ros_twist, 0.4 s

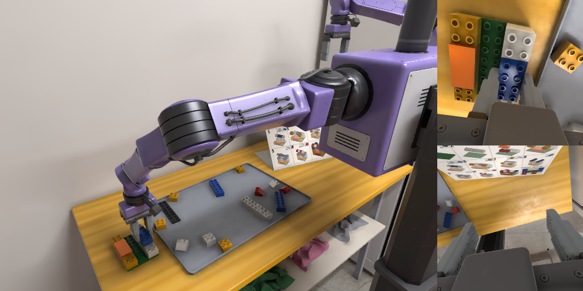R 495 -278 474, 0 0 -100, 0 -100 0, 94. L 347 605 48, 0 0 -100, 17 -99 0, 31. Base. Camera -330 700 640, 80 -42 -43, -47 -88 -2

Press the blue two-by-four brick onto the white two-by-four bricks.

right_twist: {linear: {x: 0.000, y: 0.000, z: 0.000}, angular: {x: 0.00, y: 0.00, z: 0.00}}
right_gripper: {position: 0.094}
left_twist: {linear: {x: 0.000, y: 0.000, z: 0.000}, angular: {x: 0.01, y: 0.00, z: 0.00}}
left_gripper: {position: 0.046}
cmd_vel: {linear: {x: 0.000, y: 0.000}, angular: {z: 0.000}}
